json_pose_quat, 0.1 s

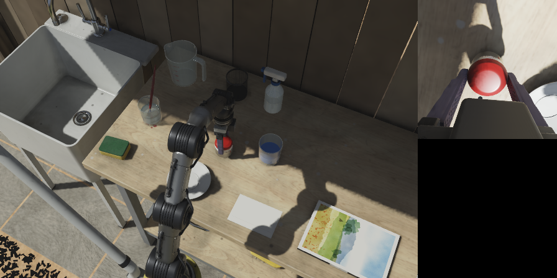R 474 74 51, 0 0 -100, -97 -23 0, 61. Camera -235 -322 1293, 47 30 -83, 48 -88 -5
{"arm": {"position": [0.474, 0.074, 0.051], "rotation": [0.000, -0.785, 0.619, 0.000], "gripper": 0.061}}

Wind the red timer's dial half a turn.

{"arm": {"position": [0.473, 0.074, 0.046], "rotation": [0.000, -0.707, 0.707, 0.000], "gripper": 0.056}}
